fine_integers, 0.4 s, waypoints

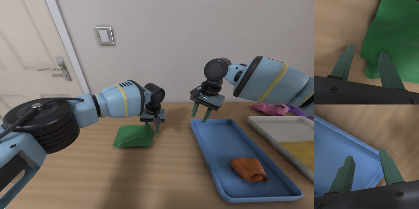R 611 -185 886, 1 9 -100, 70 72 7, 40. L 634 25 785, 2 5 -100, -1 100 5, 40. Base. Head 0 32. Camera 248 0 1179, 85 0 -53, 0 -100 0
61093,-18529,88607,-11690,-28864,-1303,4046,63416,2524,78462,-128,31246,854,4000,0,0,0,0,5590

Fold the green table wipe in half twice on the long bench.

61094,-18541,88603,-11692,-28862,-1306,4046,63386,2634,77128,-137,31227,836,4000,-2,12,-1,0,5594
